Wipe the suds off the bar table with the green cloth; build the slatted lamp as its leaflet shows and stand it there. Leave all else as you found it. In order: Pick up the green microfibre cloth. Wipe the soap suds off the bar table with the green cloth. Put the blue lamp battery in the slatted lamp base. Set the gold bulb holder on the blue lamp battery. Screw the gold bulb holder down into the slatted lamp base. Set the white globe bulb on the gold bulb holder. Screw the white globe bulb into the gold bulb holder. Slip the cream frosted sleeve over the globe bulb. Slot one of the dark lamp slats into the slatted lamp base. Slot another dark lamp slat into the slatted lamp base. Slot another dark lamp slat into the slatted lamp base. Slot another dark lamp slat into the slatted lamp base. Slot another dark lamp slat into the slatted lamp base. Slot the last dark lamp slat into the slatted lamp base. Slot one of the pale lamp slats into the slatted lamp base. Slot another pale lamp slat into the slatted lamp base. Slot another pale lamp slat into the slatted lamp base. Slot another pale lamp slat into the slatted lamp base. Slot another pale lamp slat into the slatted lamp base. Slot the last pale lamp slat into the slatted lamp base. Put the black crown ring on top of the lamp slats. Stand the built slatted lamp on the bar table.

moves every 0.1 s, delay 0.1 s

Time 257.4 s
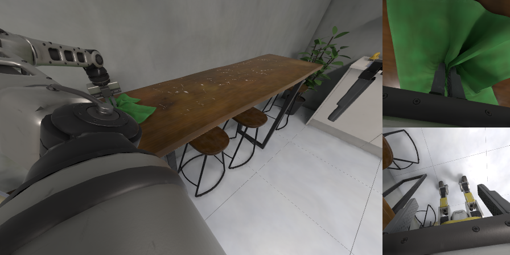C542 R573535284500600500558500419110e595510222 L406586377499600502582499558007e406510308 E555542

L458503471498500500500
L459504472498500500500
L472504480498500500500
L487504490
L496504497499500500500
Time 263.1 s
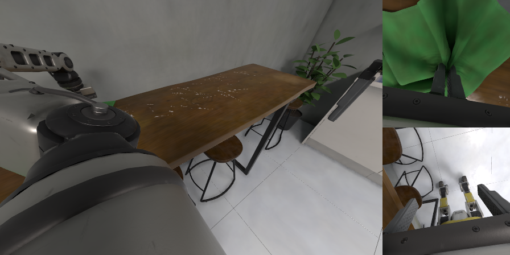C542 R573535284500600500558500419110e596510222 L389586366499600501581500558007e402510298 E555542

L516502534505502504500
L518502537506502504500
L517501538506501503500
L516501538506501503500
L516501538506501504500
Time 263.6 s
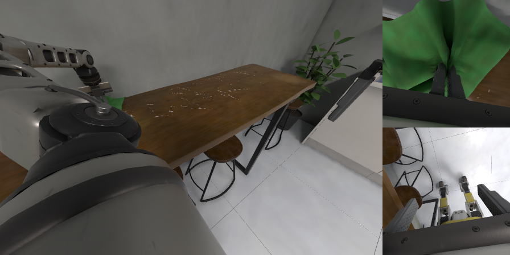C542 R573535284500600500558500419110e596510222 L398586386493599511583500556007e407512310 E555542

L516500536506501504500
L501500518505501503500
L478500493
L462501476
L459502472
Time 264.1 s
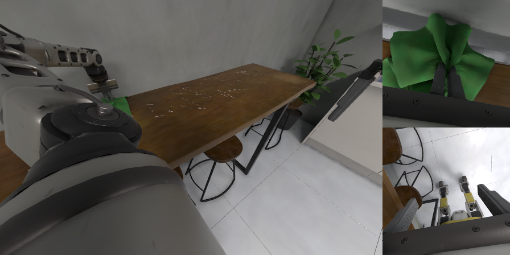C542 R573535284500600500558500419110e595510222 L395586391488598517583500556007e408513314 E555542

L461502473
L461503474
L460503473
L460503472499500500500
L460504472
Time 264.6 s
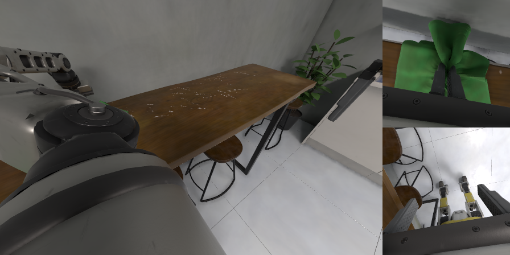C542 R573535284500600500558500419110e595510222 L373586375489598518583499556007e401514300 E555542

L460504472
L466504470497501499500
L475504468495500497500
L482505466494500497500
L484505466493500497500
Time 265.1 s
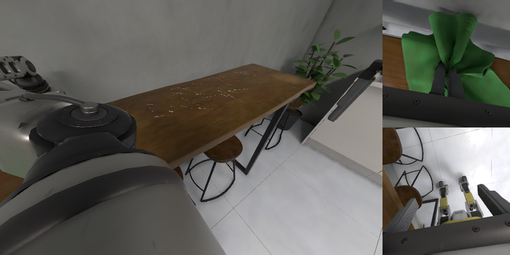C542 R573535284500600500558500419110e595510222 L358586361492599514583499556007e399517293 E555542

L500505483495500497500
L522505508
L537504524
L541504529500501500500
L541504529
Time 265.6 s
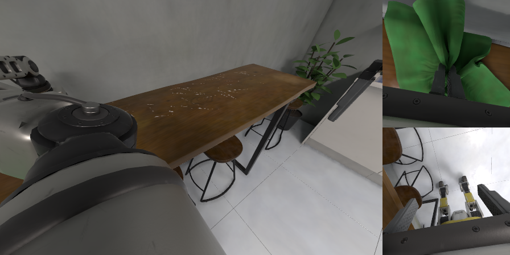C542 R573535284500600500558500419110e595510222 L368586362494599509583500556007e399515293 E555542

L541504529
L542503530
L542503529
L541503529501500500500
L541503529
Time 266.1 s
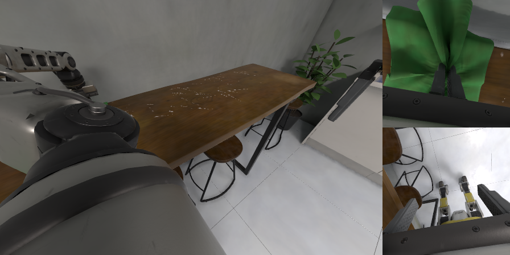C542 R573535284500600500558500419110e595510222 L386586375494599509583500555007e402513301 E555542

L541503528
L541503528
L544504523499501499500
L547504516497501498500
L548504511495500497500
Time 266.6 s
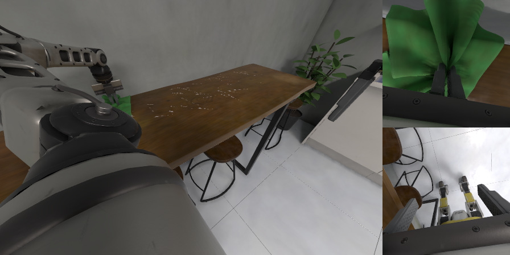C542 R573535284500600500558500419110e596510223 L411586389495600508583500555007e409514315 E555542

L548504510495500496500
L523504499496500497500
L487504483
L463504472499500499500
L456504469
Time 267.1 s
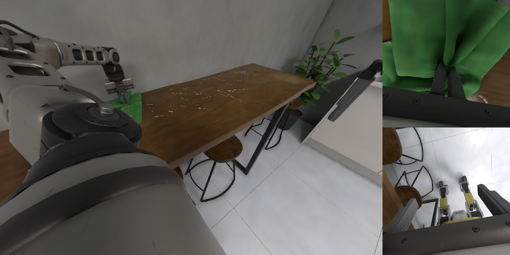C542 R573535284500600500558500419110e595510222 L417586387498600503583500556007e410514317 E555542

L456504470499501499500
L456504470
L456504469498500500500
L456504469
L455504470
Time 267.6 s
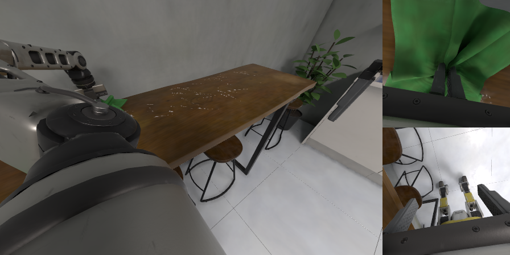C542 R573535284500600500558500419110e595510223 L394586371500600502583499555007e403511302 E555542

L455504469
L456504469
L456504469498500500500
L455504470
L456504469
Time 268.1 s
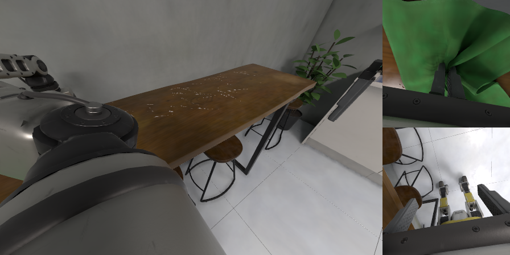C542 R573535284500600500558500419110e595510222 L371586354500600501583499556007e399513291 E555542

L465504469
L478504468
L486503468
L488504468499501500500
L491504477
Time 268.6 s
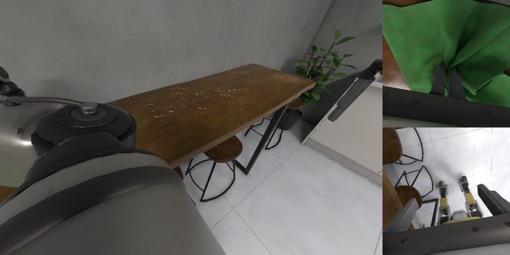C542 R573535284500600500558500419110e595510222 L357586336500600501583499555007e397515278 E555542

L496503489
hold
hold
hold
L511504508
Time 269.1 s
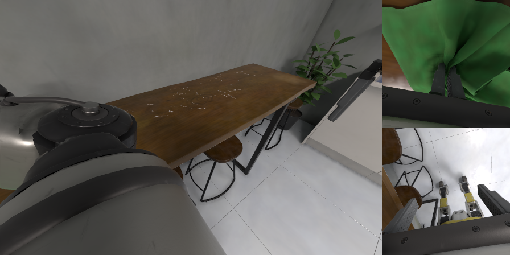C542 R573535284500600500558500419110e595510222 L356586334500600501583500555007e398513277 E555542

L527503519
L539503527
L542503530
L542503529
L541504529500500499500
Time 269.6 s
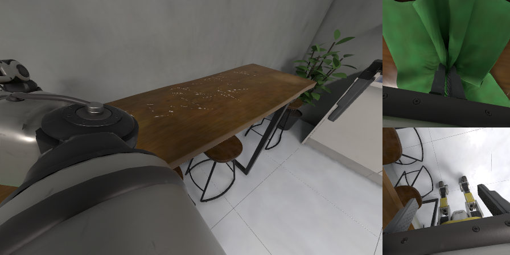C542 R573535284500600500558500419110e595510223 L374586346500600500583500555007e399509282 E555542

L541503529
L541503529
L541504529
L542503529
L542503529
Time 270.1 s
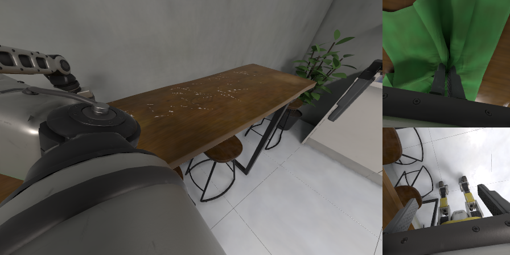C542 R573535284500600500558500419110e595510223 L393586359500600500583500556007e401507291 E555542

L541504528
L542504528
L542503528
L542504529
L541504529
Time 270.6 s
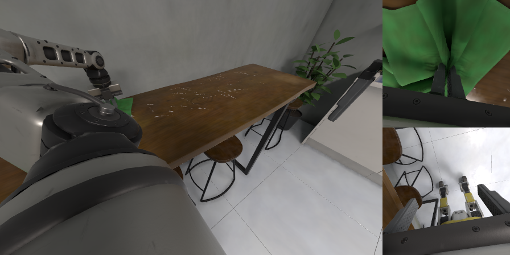C542 R573535284500600500558500419110e596510222 L414586374500600500583500555007e406507305 E555542

L541504528
L542504528
L542504528
L542504528
L542504528500500500500
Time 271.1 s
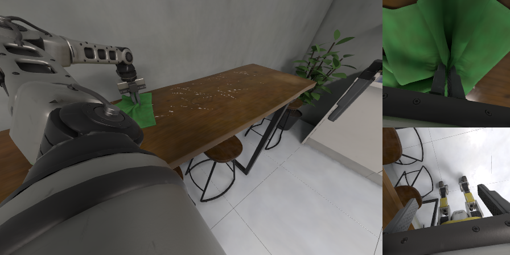C542 R573535284500600500558500419110e596510223 L437586390500600500583500555007e415515324 E555542

L541504528
L538504512
L533504490
L511504476
L483504472
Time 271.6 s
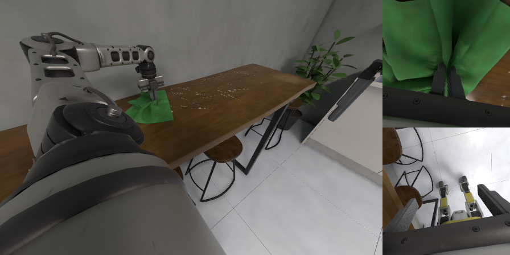C542 R573535284500600500558500419110e596510222 L453586394500600501583500555007e421520331 E555542

L465504472
L460504472
L459504472
L459504471
L459504471
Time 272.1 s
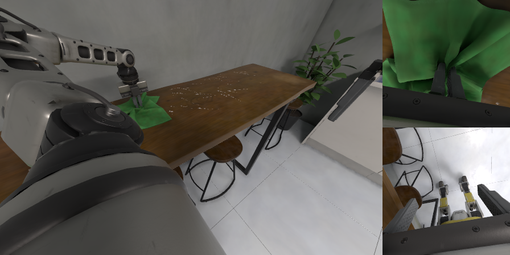C542 R573535284500600500558500419110e595510222 L433586377500600501583499555007e410507313 E555542

L460503471
L460504472
L459504472
L459503471
L459503471
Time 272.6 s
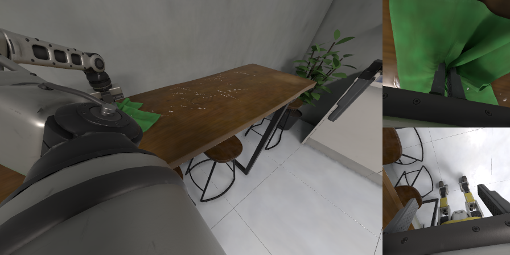C542 R573535284500600500558500419110e595510222 L414586364500600501583499556007e405503299 E555542

L460503472
L460503472
L459503472
L459504472
L460504472499500500500
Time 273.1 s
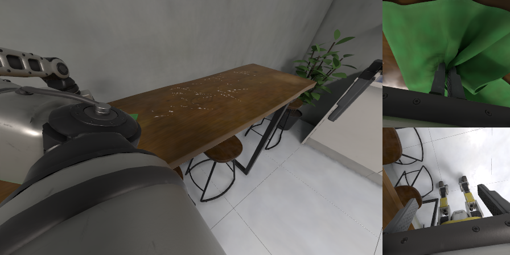C542 R573535284500600500558500419110e595510222 L391586348500600501583499556007e401504281 E555542

L460503471
L458503472
L458503472
L459503472
L460503472
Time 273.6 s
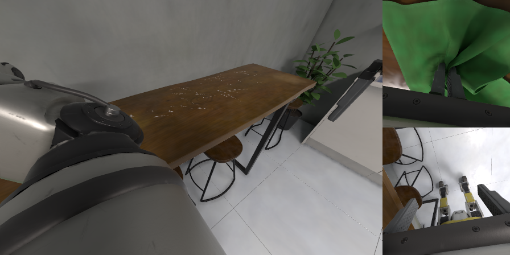C542 R573535284500600500558500419110e595510222 L372586334501600500583499556007e406494283 E555542

L480503480
L508503490
L526503495
L532503497
L535503507
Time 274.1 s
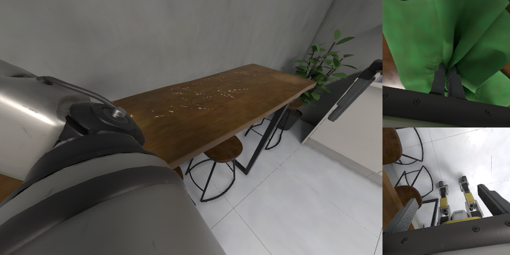C542 R573535284500600500558500419110e595510222 L371586326500600500583500556007e410488285 E555542

L539504520
L542504529
L544504531
L545504530
L545504530
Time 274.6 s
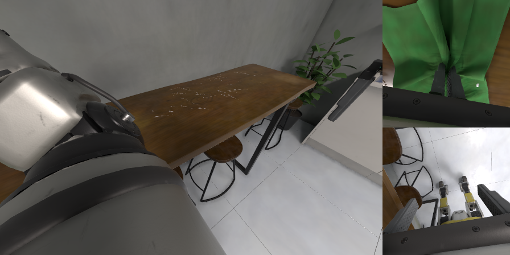C542 R573535284500600500558500419110e595510222 L392586338499600500583501556007e419480295 E555542

L544504530
L544504530
L544504530
L544504530
L544504530
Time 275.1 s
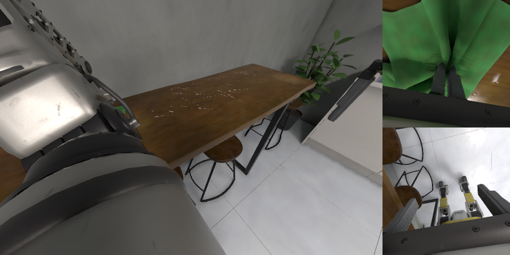C542 R573535284500600500558500419110e595510223 L414586354499600500583501556007e428478307 E555542

L544504530
L544504530
L544504530
L544504530
L544504529
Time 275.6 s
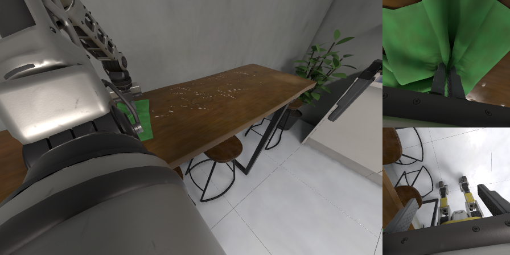C542 R573535284500600500558500419110e596510223 L439586372500600500583500556007e438481321 E555542

L544504529
L543504529
L531504521
L514504509
hold
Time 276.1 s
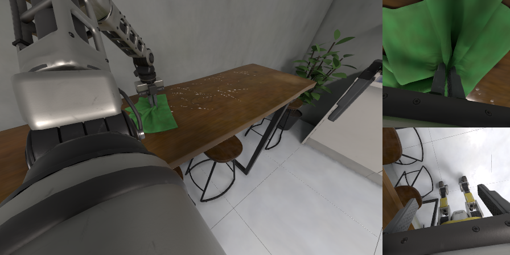C542 R573535284500600500558500419110e595510222 L455586383500600500583500556007e445485329 E555542

hold
Le504501502
L507505502
L522504506
L535504510
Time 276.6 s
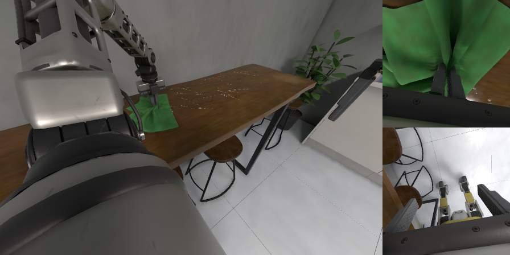C542 R573535284500600500558500419110e596510223 L457586384500600500583500556007e446485329 E555542

L541504512
L542504512
L541504511500501499500
L531504506
L501504492498500498500
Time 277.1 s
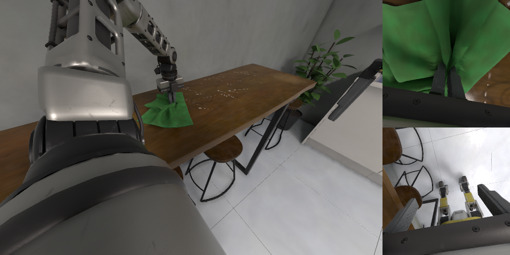C542 R573535284500600500558500419110e595510222 L478586390500600500584500555007e457488336 E555542

L473504478497500498500
L459504470497500498500
L457504469496500498500
L458505470496500498500
L458505470496500498500
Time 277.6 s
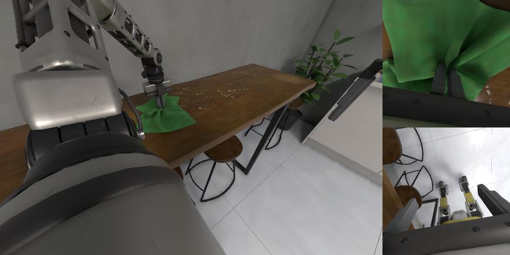C542 R573535284500600500558500419110e595510223 L462586378504600497583499555007e445485329 E555542

L457505469495500499500
L457505469495500499500
L458505469496501499500
L457505469496501499500
L457505469495500498500
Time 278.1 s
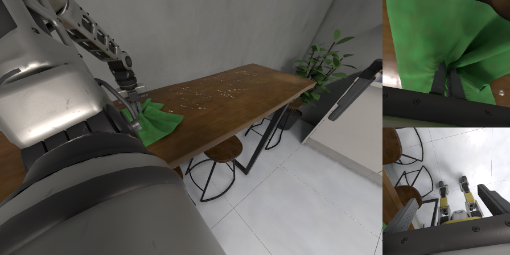C542 R573535284500600500558500419110e595510223 L440586363507599492584499555007e431482316 E555542

L457504469
L457504469497500499500
L457504469497501500500
L457504469
L457504470498500500500
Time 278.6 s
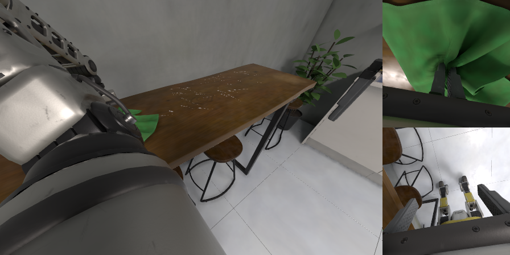C542 R573535284500600500558500419110e595510223 L418586347510599488584499555007e421482303 E555542

L457504470
L457503470498500500500
L457503470
L467504475497501499500
L498503490495501498500
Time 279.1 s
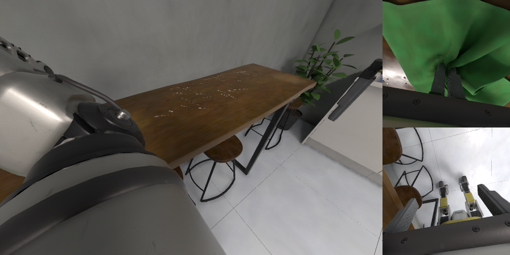C542 R573535284500600500558500419110e595510223 L395586330511598486584498555007e413485289 E555542

L526503504494500498500
L539502511494500497500
L542502512494500496500
L541502512494500496500
L540501512494500496500
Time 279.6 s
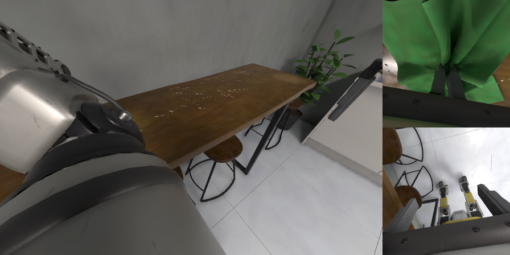C542 R573535284500600500558500419110e595510222 L412585335516596476583500555007e417484297 E555542

L541501513494500496500
L543501509493501495500
L547500497491501493500
L543498494491500493500
L525496509498500499500
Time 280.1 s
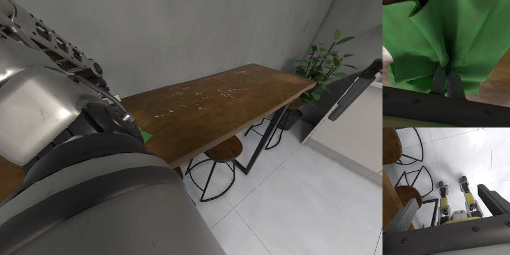C542 R573535284500600500558500419110e595510222 L434585337524590463584500555007e419485305 E555542

L509498526506500504500
L503502532510500506500
L508505529509500505500
L525504522504500502500
L538503517
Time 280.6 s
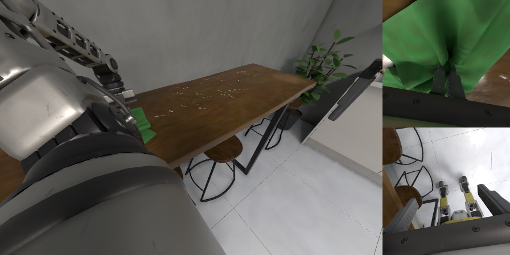C542 R573535284500600500558500419110e596510222 L439585350517595474584500555007e422485309 E555542

L539504517502500501500
L535503519506500503500
L533503521507500504500
L532502521507500505500
L532502521507500505500
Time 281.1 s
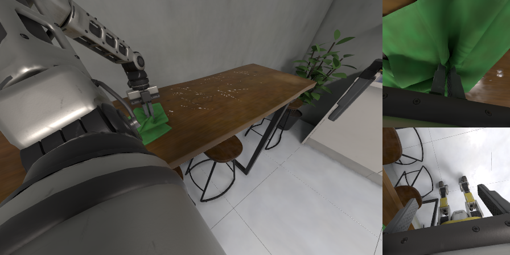C542 R573535284500600500558500419110e596510223 L458585360512597481584500555007e428487318 E555542

L533503522508500504500
L535503527508500504500
L538502531508500504500
L539503532508500504500
L534503527507500504500
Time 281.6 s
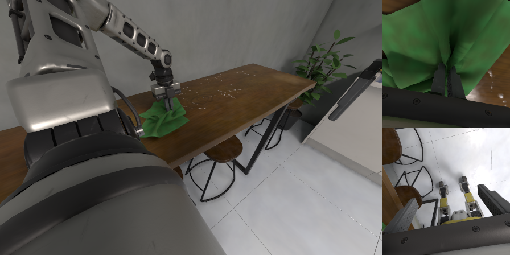C542 R573535284500600500558500419110e595510222 L479586376503600496583500555007e442490331 E555542

L519503515
hold
hold
L499503501
Le505496500
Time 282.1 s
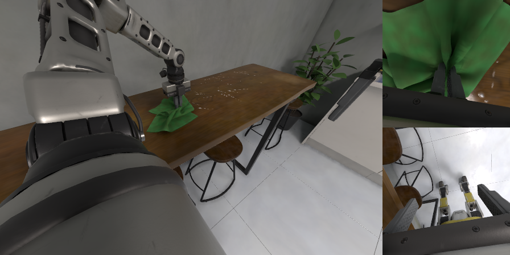C542 R573535284500600500558500419110e596510223 L484586380501600499583500555007e446491334 E555542

hold
L504503510
L511504525501501501500
L518504522
L525504503
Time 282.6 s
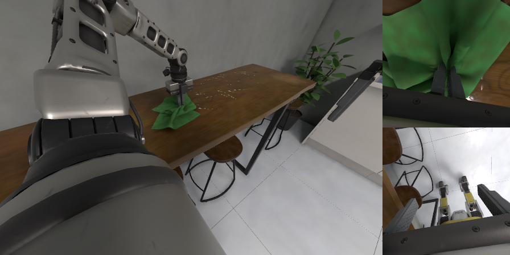C542 R573535284500600500558500419110e596510222 L489586387500600500584500555007e451494337 E555542

L529504489
L531504485
L535503489
L541503495
L542504498
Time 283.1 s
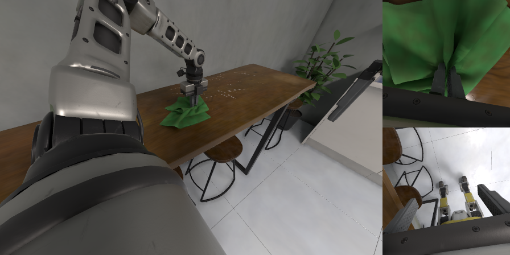C542 R573535284500600500558500419110e596510222 L507586382500600501584500555007e463493339 E555542

L540504497
L538504495
L538504495
L538503498
L539504503
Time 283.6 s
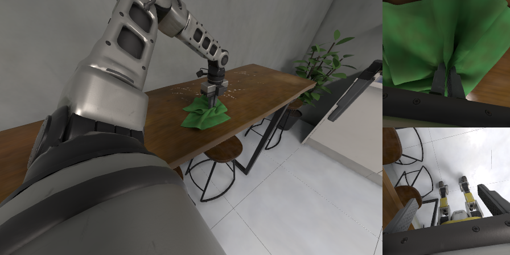C542 R573535284500600500558500419110e596510223 L528586381500600501584500555007e480496341 E555542

L520504507
L488504509
L465504511
L458504511
L458504511
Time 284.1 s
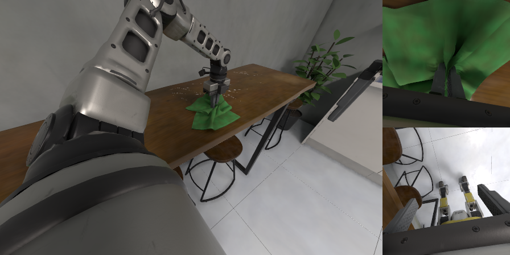C542 R573535284500600500558500419110e596510222 L523586385501600501584499555007e475497342 E555542

L458504511
L460504515
L463505520
L465505525
L466504526
